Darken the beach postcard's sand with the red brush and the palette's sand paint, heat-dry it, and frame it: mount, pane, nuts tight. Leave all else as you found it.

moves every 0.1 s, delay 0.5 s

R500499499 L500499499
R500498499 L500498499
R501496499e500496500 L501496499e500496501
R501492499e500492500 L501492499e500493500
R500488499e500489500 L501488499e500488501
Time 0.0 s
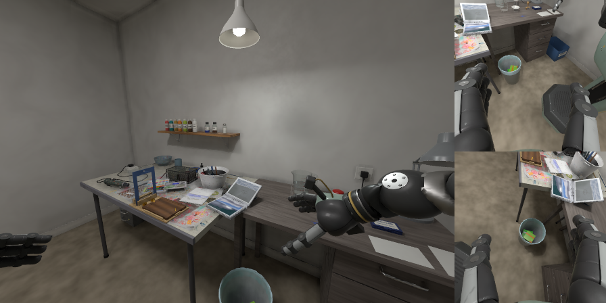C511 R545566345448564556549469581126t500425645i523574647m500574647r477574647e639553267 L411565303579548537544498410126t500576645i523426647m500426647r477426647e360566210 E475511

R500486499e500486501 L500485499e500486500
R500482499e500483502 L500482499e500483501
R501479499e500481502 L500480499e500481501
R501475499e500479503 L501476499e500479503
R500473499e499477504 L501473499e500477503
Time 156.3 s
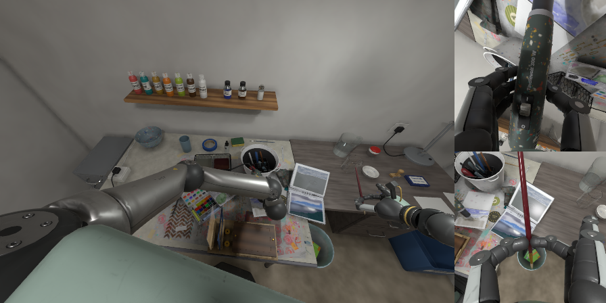C549 R633648320489572569595487528001t500489629i523587642m500508630r477579645e644562202 L544679350500566575416541464030t500526645i523476646m500478646r477479645e470606317 E517549

hold
hold
hold
L499499503
L499499506
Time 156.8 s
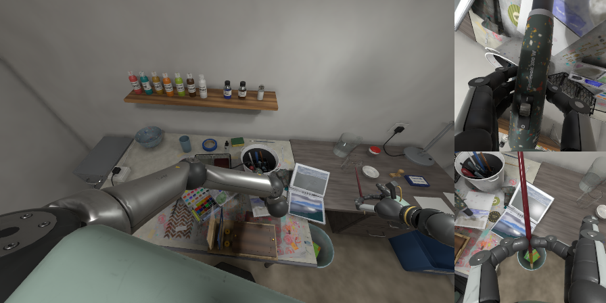C549 R633648320489572569595487528001t500489629i523587642m500508630r477579645e644562201 L546679352500566575416541464030t500526645i523476646m500478646r477479645e472604318 E517549

R499499499 L499498508
L498498508
L497498508
L497498507
L497498507
L497498507
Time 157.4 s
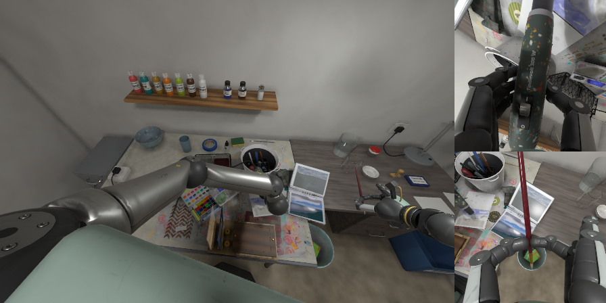C549 R633648320489572569595487528001t500489629i523587642m500508630r477579645e644561202 L546680354500566575416541464030t500526645i523476646m500478646r477479645e472603319 E517549

L496498506
L495499504
L494499502
L493498502
L492498501
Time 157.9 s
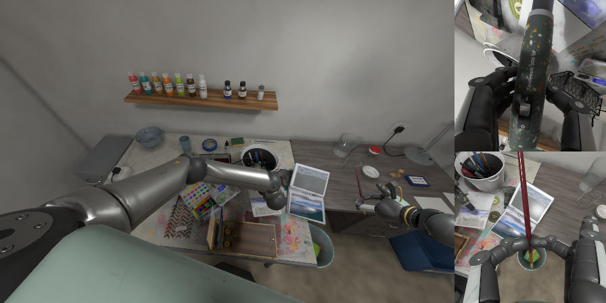C549 R633648320489572569595487528001t500489629i523587642m500508630r477579645e644561201 L545679359500566575416541464030t500525645i523476646m500478646r477479645e472600321 E517549

L491499499
L491499498
L490498498
L490498497
L490499497
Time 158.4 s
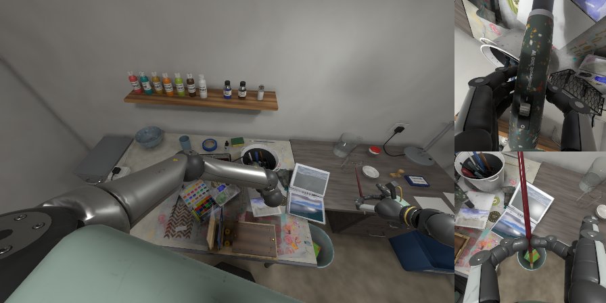C549 R633648320489572569595487528001t500489629i523587642m500508630r477579645e644561201 L542679361500566575416541464030t500525645i523476646m500478646r477479645e470600322 E517549

L489499497
L490498497
L490498497
L490499498e497498502
L490499498
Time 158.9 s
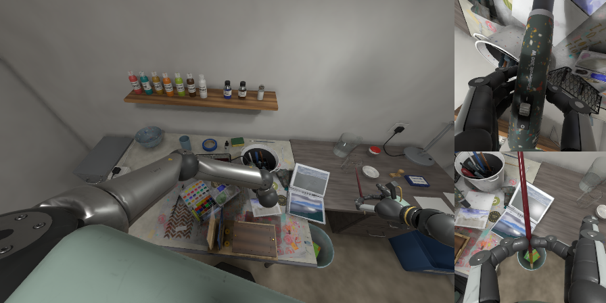C549 R633648320489572569595487528001t500489629i523587642m500508630r477579645e644561201 L538680360500566575416541464030t500525645i523476646m500478646r477479645e464600323 E517549

L490498498
L489499497
L489498497
L490498497
L490499498
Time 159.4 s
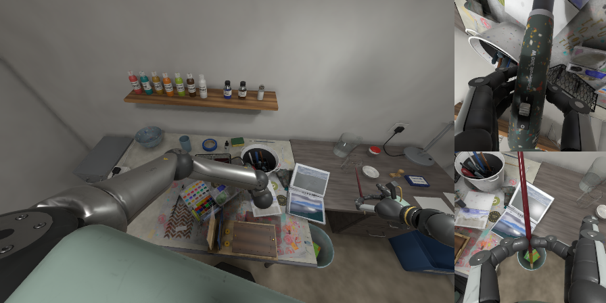C549 R633648320489572569595487528001t500489629i523587642m500508630r477579645e644561201 L533680359500566575416541464030t500525645i523476646m500478646r477479645e461601324 E517549

L490499498
L490498497
L490498497
L490499497
L490499497
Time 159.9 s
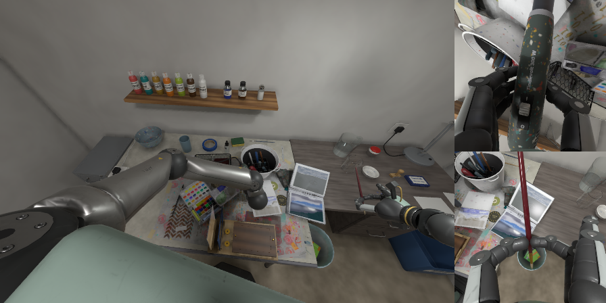C549 R633648320489572569595487528001t500489629i523587642m500508630r477579645e644561201 L528679358500566575416541464030t500525645i523476646m500478646r477479645e456601325 E517549

L489499497
L489499498
L491499497
L492498498
L493499498
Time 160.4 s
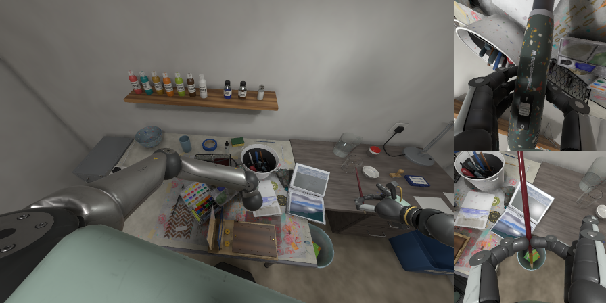C549 R633648320489572569595487528001t500489629i523587642m500508630r477579645e644561201 L523679357500566575416541464030t500525645i523476646m500478646r477479645e452601325 E517549

hold
hold
hold
L489491498497498496500
L479484496493495490500
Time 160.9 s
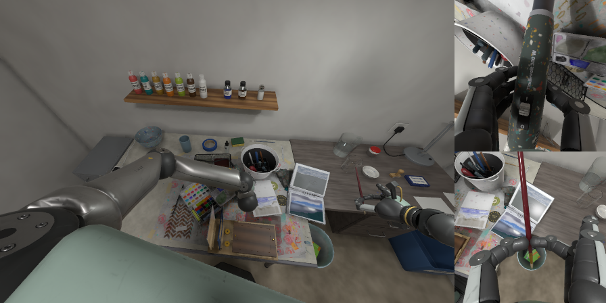C549 R633648320489572569595487528001t500489629i523587642m500508630r477579645e644561201 L519679356500566575416541464030t500525645i523476646m500478646r477479645e447601325 E517549

L468477495490493485500e451491500
L463473494488492483500t500493498i500506498m500503500
L460472494488492482500t500497500i500504499m500502500r500499501
L459475494488492483500t500499500i500502500
L459481494489492484500t500499500i500499501e438470486
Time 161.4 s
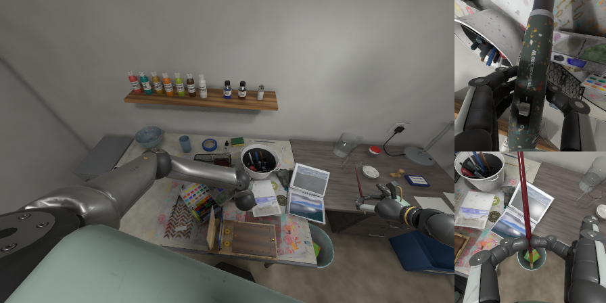C549 R633648320489572569595488528001t500489629i523587642m500508630r477579645e644561201 L514677355502570572421545459028t500524645i523477646m500478646r477479645e438601324 E517549

L458488492490492486500m500499501r500499501e439469481
L456494491491493488500t500499500
L454500490491494489500i500499500
L452507490493494491500t500499500
L451513489494494493500
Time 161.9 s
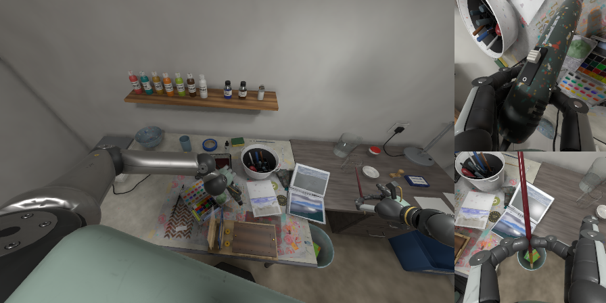C549 R634648320489572569595487528001t500489629i523587642m500508630r477579645e645561201 L497665352515580558442555439024t500523645i523482646m500481646r477478646e413594321 E517549

L449518488494495495500i500499500m500499500
L449519489495495495500t500499499r500499500
L449520489495495495500
L449520488495495496500
L449520488495494496500
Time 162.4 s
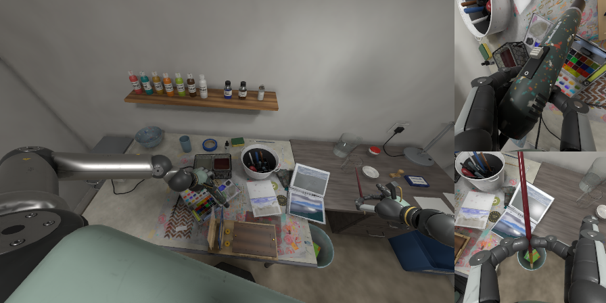C549 R634648320489572569595487528001t500489629i523587642m500508630r477579645e645562202 L470666347524584548464554424027t500524645i523480646m500480647r477477647e379577302 E517549

L450519488495494495500
L449518487494494495500
L450517485493493495500
L450516484492492496500
L451514482490491496500
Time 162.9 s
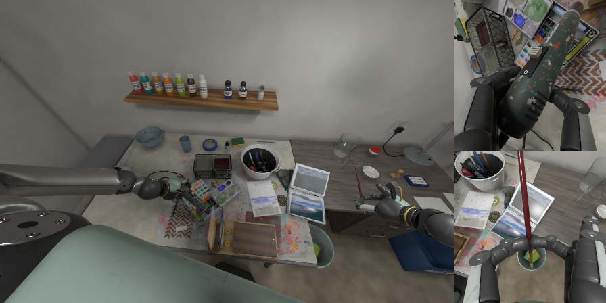C549 R634648320489572569595487528001t500489629i523587642m500508630r477579645e645562202 L445676341526586543474549417029t500526645i523479646m500479647r477476647e369568289 E517549

L451511480488490496500
L450509478487488495500
L451508476485487495500
L453507477485488496500
L460505480487490497500
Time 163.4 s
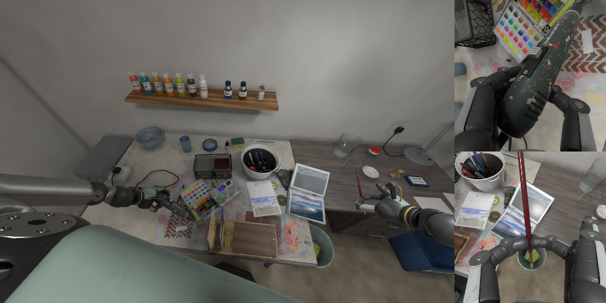C549 R634648320489572569595487528001t500489629i523587642m500508630r477579645e645562202 L416687333529590534492538408029t500526645i523479646m500479647r477476647e365558280 E517549

L471503485491492498500
L484501492495495499500
hold
hold
hold
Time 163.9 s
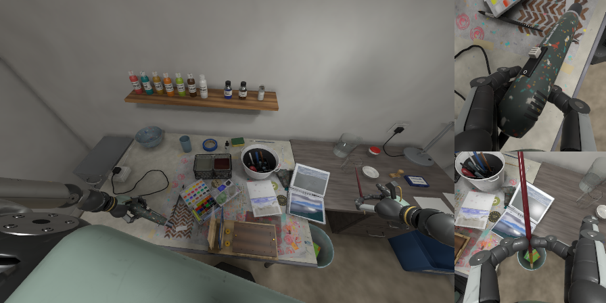C549 R634648320489572569595487528001t500489629i523587642m500508630r477579645e645562202 L391692321530594517515513402029t500526645i523479646m500479647r477476647e364554278 E517549

hold
hold
L501499499
hold
L501499499500500499500
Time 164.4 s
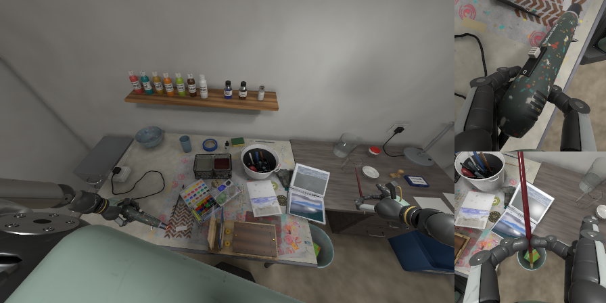C549 R634648320489572569595487528001t500489629i523587642m500508630r477579645e645562202 L387693319531594514519509402029t500526645i523478646m500479647r477476647e364554278 E517549

hold
hold
L497499499501498500500
L493501501503496500500
L489503502504495500500
L487504502504494500500
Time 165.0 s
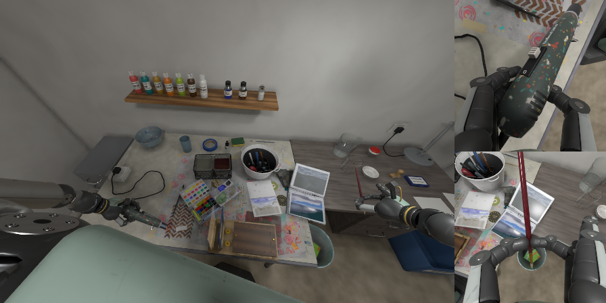C549 R634648320489572569595487528001t500489629i523587642m500508630r477579645e645562202 L387693319531594514519509402029t500526645i523478646m500479647r477476647e364554278 E517549

L487504503505493500500
L487504504505492500500
L487504503505493500500
L488504502504494500500
L491505501503495500500
